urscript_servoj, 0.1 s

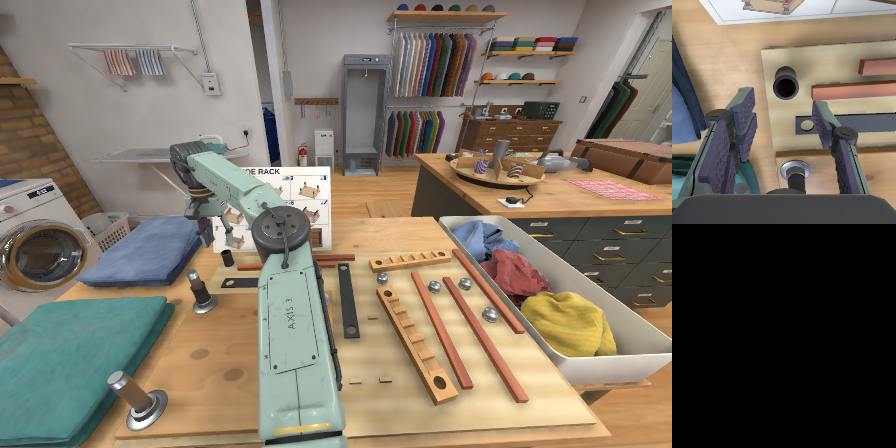R joints 13 107 -89 47 -78 102 -125, 874 135 117, 0 0 -100, -34 -94 0, 54. Torso joints 618. Base. Camera 241 -28 510, 81 -26 -52, -31 -95 0
servoj([0.2205, 1.8645, -1.5562, 0.8177, -1.3599, 1.7827, -2.1772])
rq_move(140)
set_torso([0.618])
set_base([0.000, 0.000, 0.0000])

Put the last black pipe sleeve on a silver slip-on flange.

servoj([0.2302, 1.8457, -1.5630, 0.8303, -1.3744, 1.7576, -2.2233])
